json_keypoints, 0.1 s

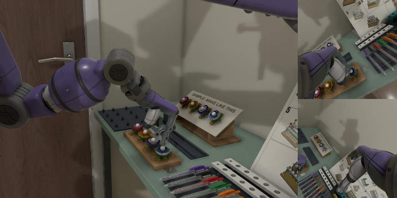R 493 -163 372, 0 0 -100, 95 30 0, 96, tips 15 -12 123, 21 106 124, 4 106 125, -13 107 122. L 439 41 58, 0 -1 -100, -99 13 0, 0, tips 21 -44 80, 18 -47 124, 6 -44 74, -10 -40 66. Base. Camera 83 -458 339, 51 82 -27, 85 -53 1
{"right": {"points": [493.2, -162.7, 491.8, 437.9, -180.5, 371.9, 548.5, -145.4, 371.8], "thumb": [15.0, -12.0, 123.1], "index": [21.1, 105.7, 124.2], "middle": [4.0, 106.2, 125.3], "ring": [-12.5, 106.7, 121.6]}, "left": {"points": [438.4, 41.6, 178.0, 428.6, 42.1, 58.0, 448.4, 39.5, 58.0], "thumb": [21.2, -44.4, 80.5], "index": [17.8, -46.8, 124.2], "middle": [6.2, -43.9, 74.1], "ring": [-9.7, -40.3, 65.8]}, "base": [0.0, 0.0, 0.000]}

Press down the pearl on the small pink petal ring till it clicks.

{"right": {"points": [493.0, -162.9, 491.9, 437.7, -180.6, 371.9, 548.3, -145.6, 371.8], "thumb": [14.9, -11.9, 123.1]}, "left": {"points": [438.4, 41.7, 173.0, 428.6, 42.1, 53.0, 448.5, 39.5, 53.0], "thumb": [21.0, -44.6, 80.6], "index": [17.6, -47.7, 125.0], "middle": [6.2, -43.9, 74.0], "ring": [-9.8, -40.4, 65.7]}, "base": [0.0, 0.1, 0.000]}
